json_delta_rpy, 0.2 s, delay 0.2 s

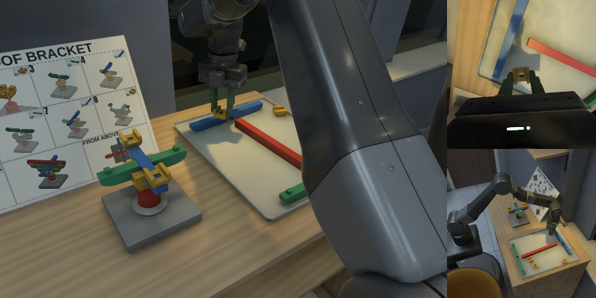R 686 -202 83, 0 1 -100, -84 -54 0, 33. Base. Camera 49 217 488, 68 -46 -57, -55 -84 2

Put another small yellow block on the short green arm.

{"arm": {"position": {"x": -21.1, "y": 25.8, "z": 29.2}, "rotation": {"roll": -0.1, "pitch": -0.1, "yaw": -4.9}, "grip": 0.21}}
